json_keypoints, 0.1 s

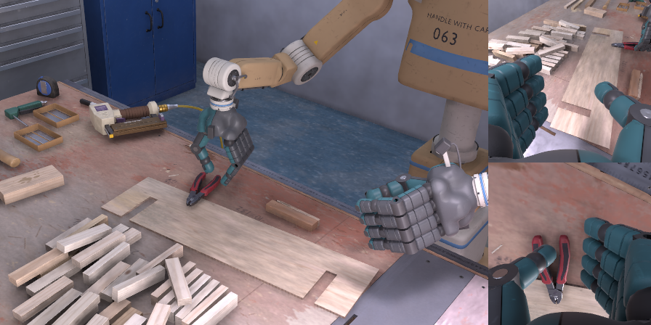R 534 -427 50, 1 0 -100, -36 93 0, 37, tips 0 -33 180, 43 30 183, 14 30 183, -14 30 183, -43 30 183. L 677 106 233, 42 -82 -39, -89 -45 0, 72, tips 0 51 181, 43 -47 184, 14 -47 184, -14 -47 184, -43 -47 184. Camera 1590 529 886, -67 -55 -50, -65 76 3
{"right": {"points": [532.8, -426.9, 169.6, 544.0, -453.5, 49.6, 523.5, -400.0, 49.5], "thumb": [0.0, -33.4, 179.8], "index": [42.7, 29.6, 183.5], "middle": [14.2, 29.6, 183.5], "ring": [-14.2, 29.6, 183.5], "little": [-42.7, 29.6, 183.5]}, "left": {"points": [626.7, 204.6, 279.7, 635.4, 85.3, 232.7, 717.7, 127.1, 232.4], "thumb": [0.0, 50.7, 180.9], "index": [42.7, -47.4, 183.7], "middle": [14.2, -47.4, 183.7], "ring": [-14.2, -47.4, 183.7], "little": [-42.7, -47.4, 183.7]}}

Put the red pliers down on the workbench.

{"right": {"points": [532.2, -429.2, 158.1, 543.5, -455.7, 38.2, 523.0, -402.3, 38.1], "thumb": [0.0, -33.0, 180.1], "index": [42.7, 29.3, 183.4], "middle": [14.2, 29.3, 183.4], "ring": [-14.2, 29.3, 183.4], "little": [-42.7, 29.3, 183.4]}, "left": {"points": [626.7, 204.6, 279.8, 635.2, 85.2, 232.7, 717.9, 127.3, 232.4], "thumb": [0.0, 51.4, 181.0], "index": [42.7, -47.8, 183.8], "middle": [14.2, -47.8, 183.8], "ring": [-14.2, -47.8, 183.8], "little": [-42.7, -47.8, 183.8]}}
